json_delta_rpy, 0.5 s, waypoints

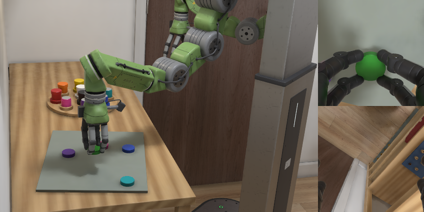R 410 -97 140, 0 0 -100, 0 100 0, 126, tips 18 -74 147, 18 74 147, -18 74 147, -18 -74 147. L 162 685 78, 0 1 -100, -85 52 0, 16, tips 19 15 145, 18 -17 145, -18 -17 146, -18 16 145. Base. Camera -798 1706 802, 54 -75 -39, -80 -60 5

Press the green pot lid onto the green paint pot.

{"right": {"position": {"x": 0.4, "y": 0.1, "z": -0.2}, "rotation": {"roll": 0.1, "pitch": 0.1, "yaw": 0.0}}, "left": {"position": {"x": 129.5, "y": -141.9, "z": 10.3}, "rotation": {"roll": -0.7, "pitch": 0.2, "yaw": -6.5}, "grip": 0.01, "thumb": {"thumb_x": -1.2, "thumb_y": -20.8, "thumb_z": -9.9}, "index": {"index_x": 0.0, "index_y": 31.3, "index_z": -16.8}, "middle": {"middle_x": 0.0, "middle_y": 30.7, "middle_z": -16.0}, "ring": {"ring_x": 0.0, "ring_y": -30.2, "ring_z": -16.5}}}
